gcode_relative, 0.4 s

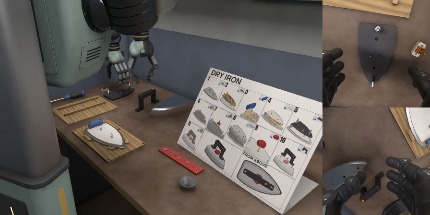R 406 -86 204, 0 0 -100, -56 83 0, 31, tips 0 -25 145, 23 24 147, 0 24 146, -23 24 147. L 625 179 94, 0 0 -100, 37 93 0, 104, tips 0 62 145, 23 -60 146, 0 -60 147, -23 -60 146. Base. Camera -493 -552 550, 83 36 -43, 39 -92 -1

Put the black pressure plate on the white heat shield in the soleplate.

T1 G91 G1 X0.4 Y-0.3 Z-0.2 A0.0 B0.0 C0.0 S32.2
T2 G91 G1 X7.0 Y-5.7 Z-54.9 A0.2 B0.0 C-0.7 S103.5
